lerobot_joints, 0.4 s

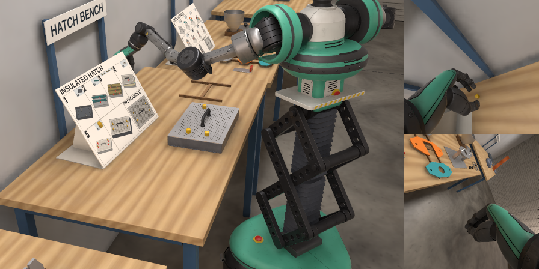R joints 57 74 -63 104 33 -82 59, 491 -479 137, -14 -35 -93, 85 -53 7, 0, tips 15 48 122, 24 51 126, 5 46 123, -10 43 56, -22 42 51. L joints 54 40 -26 60 17 -81 55, 618 505 130, -1 -2 -100, -54 -84 2, 30, tips 15 -24 125, 23 -69 125, 6 -69 125, -10 -40 66, -21 -39 59. Torso joints 306. Base. Camera -1081 1207 831, 74 -48 -48, -54 -84 1
{"right_j1.pos": 57.4, "right_j2.pos": 74.2, "right_j3.pos": -63.2, "right_j4.pos": 104.1, "right_j5.pos": 32.8, "right_j6.pos": -82.1, "right_j7.pos": 59.1, "right_grip.pos": 0, "right_thumb_x.pos": 15.3, "right_thumb_y.pos": 47.7, "right_thumb_z.pos": 122.2, "right_index_x.pos": 23.6, "right_index_y.pos": 51.0, "right_index_z.pos": 125.5, "right_middle_x.pos": 4.9, "right_middle_y.pos": 46.0, "right_middle_z.pos": 123.1, "right_ring_x.pos": -10.1, "right_ring_y.pos": 42.8, "right_ring_z.pos": 56.2, "right_little_x.pos": -21.9, "right_little_y.pos": 41.6, "right_little_z.pos": 51.1, "left_j1.pos": 54.4, "left_j2.pos": 40.1, "left_j3.pos": -26.3, "left_j4.pos": 60.3, "left_j5.pos": 17.0, "left_j6.pos": -80.8, "left_j7.pos": 55.2, "left_grip.pos": 31, "left_thumb_x.pos": 15.1, "left_thumb_y.pos": -23.9, "left_thumb_z.pos": 124.8, "left_index_x.pos": 23.4, "left_index_y.pos": -69.0, "left_index_z.pos": 125.2, "left_middle_x.pos": 6.3, "left_middle_y.pos": -69.2, "left_middle_z.pos": 125.2, "left_ring_x.pos": -9.7, "left_ring_y.pos": -40.3, "left_ring_z.pos": 66.0, "left_little_x.pos": -21.0, "left_little_y.pos": -39.4, "left_little_z.pos": 59.3, "t1.pos": 305.6, "forward.pos": 0.0, "left.pos": 0.0, "turn_left.pos": 0.0}

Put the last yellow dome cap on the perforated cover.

{"right_j1.pos": 57.4, "right_j2.pos": 74.1, "right_j3.pos": -63.2, "right_j4.pos": 103.7, "right_j5.pos": 32.9, "right_j6.pos": -81.9, "right_j7.pos": 58.9, "right_grip.pos": 0, "right_thumb_x.pos": 18.4, "right_thumb_y.pos": 71.7, "right_thumb_z.pos": 109.2, "right_index_x.pos": 19.3, "right_index_y.pos": 35.1, "right_index_z.pos": 118.2, "right_middle_x.pos": 5.0, "right_middle_y.pos": 36.0, "right_middle_z.pos": 117.0, "right_ring_x.pos": -10.4, "right_ring_y.pos": 42.7, "right_ring_z.pos": 56.4, "right_little_x.pos": -21.4, "right_little_y.pos": 41.6, "right_little_z.pos": 51.7, "left_j1.pos": 50.2, "left_j2.pos": 43.3, "left_j3.pos": -23.7, "left_j4.pos": 56.4, "left_j5.pos": 18.6, "left_j6.pos": -72.6, "left_j7.pos": 52.3, "left_grip.pos": 31, "left_thumb_x.pos": 15.1, "left_thumb_y.pos": -23.9, "left_thumb_z.pos": 124.8, "left_index_x.pos": 23.4, "left_index_y.pos": -69.1, "left_index_z.pos": 125.2, "left_middle_x.pos": 6.3, "left_middle_y.pos": -69.2, "left_middle_z.pos": 125.2, "left_ring_x.pos": -9.7, "left_ring_y.pos": -40.4, "left_ring_z.pos": 66.1, "left_little_x.pos": -21.6, "left_little_y.pos": -39.4, "left_little_z.pos": 59.4, "t1.pos": 305.5, "forward.pos": 0.0, "left.pos": 0.0, "turn_left.pos": 0.0}
